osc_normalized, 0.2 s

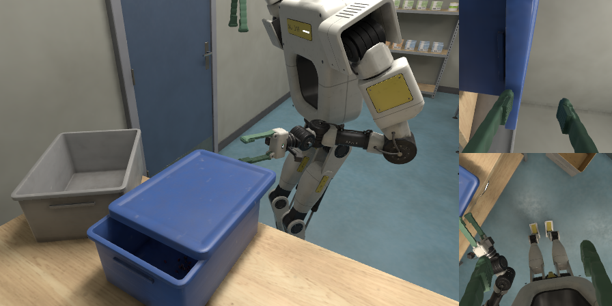R 353 33 541, 0 0 -100, 0 -100 0, 124. L 400 319 197, 95 29 7, -7 -2 100, 64. Camera 663 1147 680, -21 -84 -49, -97 24 1

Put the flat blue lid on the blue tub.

[0.000, 0.000, 0.000, 0.000, 0.000, 0.000, -1.00, 0.107, 0.090, 0.023, -0.001, 0.003, -0.007, -0.03]
